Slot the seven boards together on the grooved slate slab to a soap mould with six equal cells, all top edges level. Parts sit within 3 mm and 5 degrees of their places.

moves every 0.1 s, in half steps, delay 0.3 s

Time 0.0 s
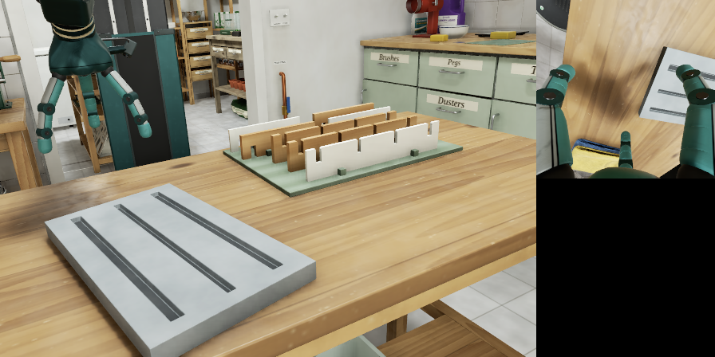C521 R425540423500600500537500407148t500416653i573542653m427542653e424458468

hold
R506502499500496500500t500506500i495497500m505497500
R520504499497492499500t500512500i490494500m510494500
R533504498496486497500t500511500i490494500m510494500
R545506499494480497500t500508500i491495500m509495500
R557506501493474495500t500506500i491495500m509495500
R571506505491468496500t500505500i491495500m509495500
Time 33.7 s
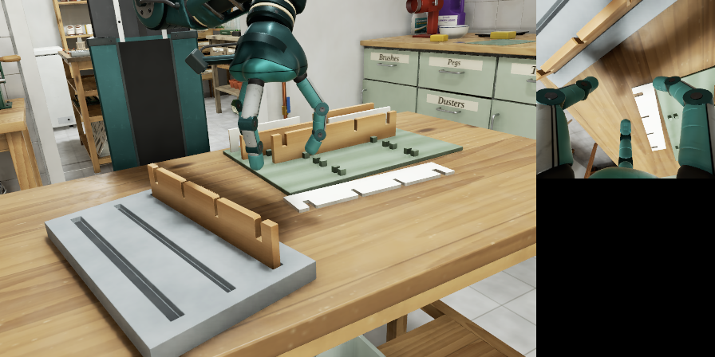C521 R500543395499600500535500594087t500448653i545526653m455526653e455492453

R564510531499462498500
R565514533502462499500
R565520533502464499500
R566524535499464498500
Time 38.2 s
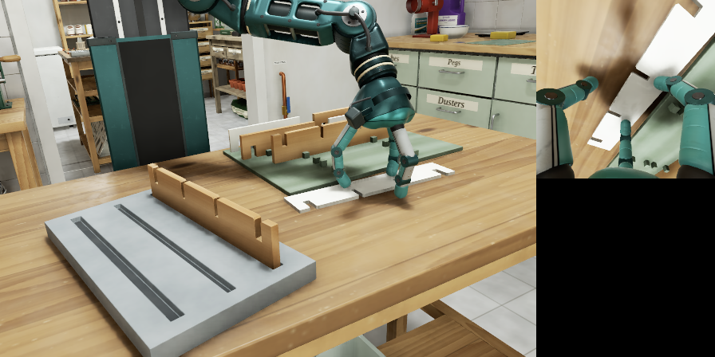C521 R539565415500600500460500592089t500448653i546527653m454526652e473487453

R505504488i498499500
R503504489
R502502490
R501502493
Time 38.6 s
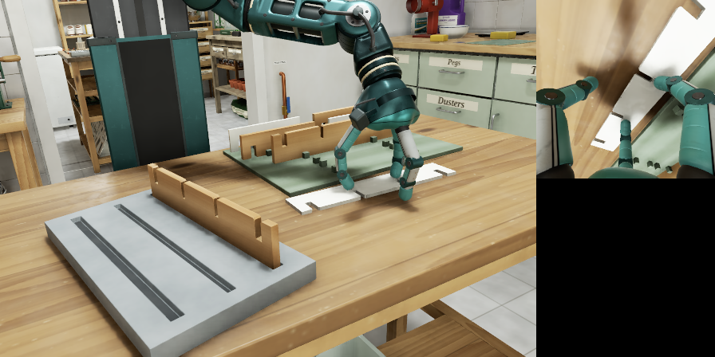C521 R540565413500600500460500592089t500448653i546527652m454526652e474486451

R502504495
hold
R501504497m501499500
hold
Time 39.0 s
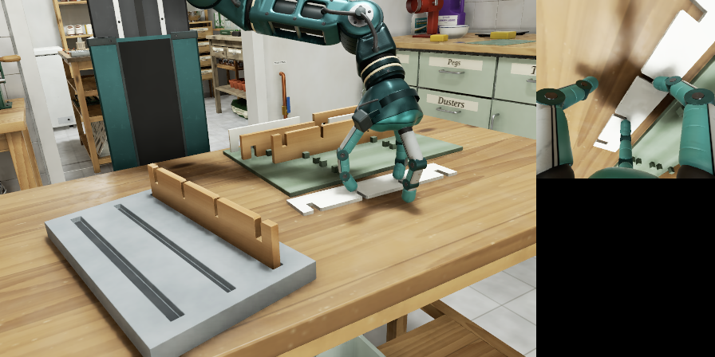C521 R540565412500600500460500592088t500448653i545526652m454527652e475485451

hold
hold
hold
hold
Ri498499501
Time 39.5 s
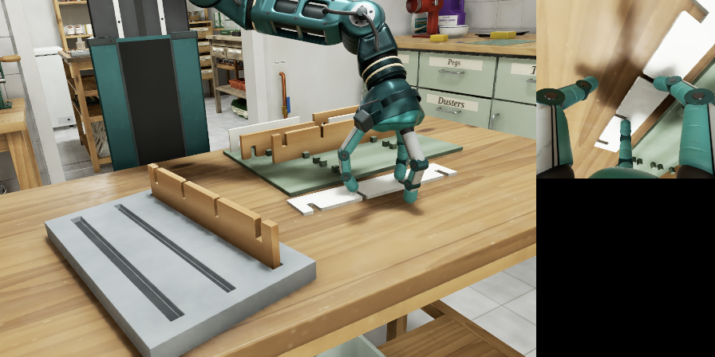C521 R540565411500600500460500592088t500448653i545526653m455526652e476485450

hold
R499506498
hold
R500506496
R502506495
R501504493
R501506493
R502506492i499499500
R503506494
R502504492
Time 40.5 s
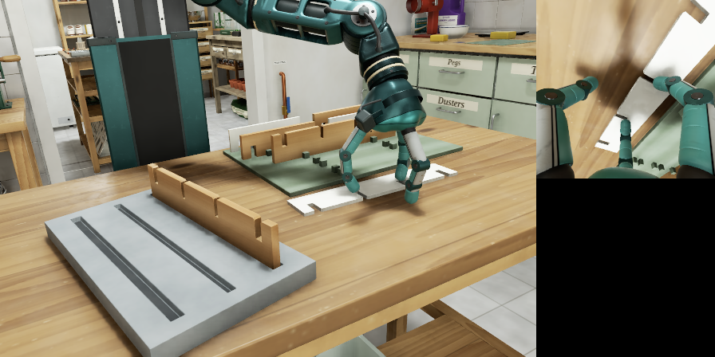C521 R541565410500600500460500592087t500448653i545526653m455526652e477484450

R502504492m499500500
hold
R502506495
hold
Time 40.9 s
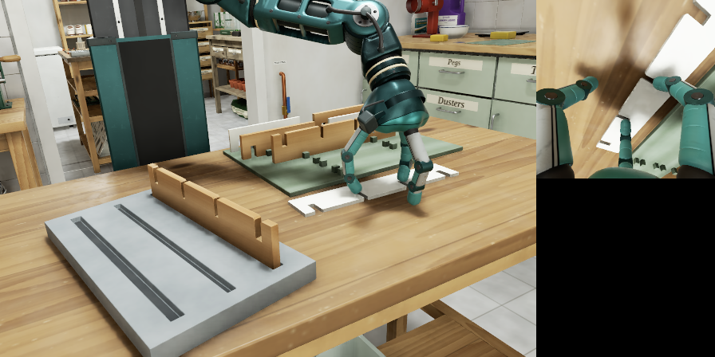C521 R541565409500600500460500592087t500448653i545526653m455526652e478484449

R500504496
hold
Ri499500500
hold
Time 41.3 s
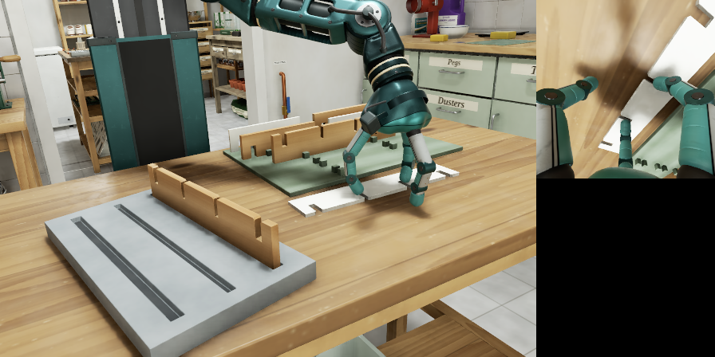C521 R542565408500600500460500592088t500448653i545526652m454526652e478483448

hold
R497502504
R495498512m500500501
R491494521
R486492530500498500500i501500500m501500500
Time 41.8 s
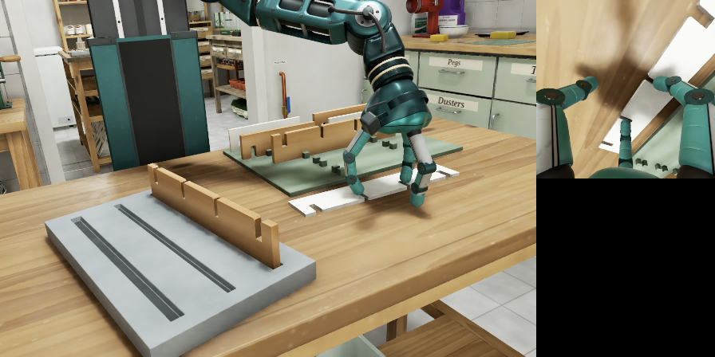C521 R542565408500600500460500592088t500448653i545526652m454526652e478483448

R486496533
R486500533502498499500
R487502527502498499500
R489504522500498500500
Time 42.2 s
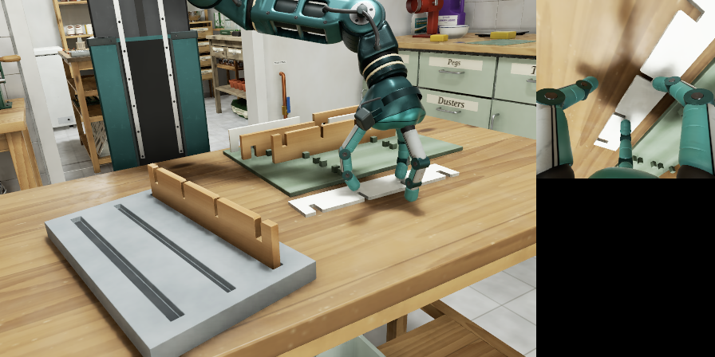C521 R540564413500600500459500591087t500448653i545526652m455526653e473487452

R494506514500498500500
R495506512
hold
hold
